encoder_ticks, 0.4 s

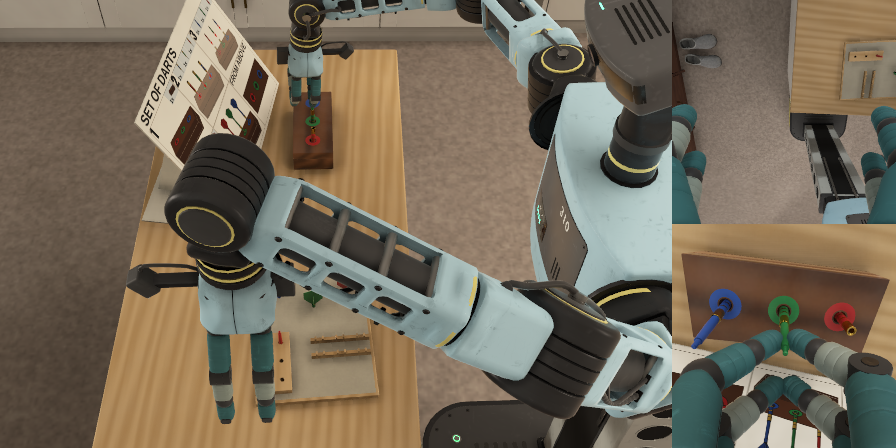R joints 81 79 -90 77 -89 76 81, 465 -537 116, 8 1 -100, -12 99 0, 1, tips 18 -8 131, 19 9 132, -19 5 130, -19 -7 130. L joints 144 23 -129 47 -47 115 -74, 501 268 526, 0 0 -100, 0 -100 0, 112, tips 19 66 131, 19 -66 131, -19 -66 131, -19 66 131. Torso joints 731. Base. Camera 423 666 1194, -1 -63 -78, -100 3 -1
2969,2952,1020,2930,1035,2914,2970,1,18,-8,131,19,9,132,-19,5,130,-19,-7,130,3688,2311,585,2578,1519,3359,1209,112,19,66,131,19,-66,131,-19,-66,131,-19,66,131,731,0,0,2048

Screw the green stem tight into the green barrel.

3012,2947,964,2924,995,2922,3686,0,18,-2,129,19,1,128,-19,-1,128,-19,-1,128,3687,2309,585,2576,1519,3360,1208,112,19,66,131,19,-66,131,-19,-66,131,-19,66,131,731,0,0,2048
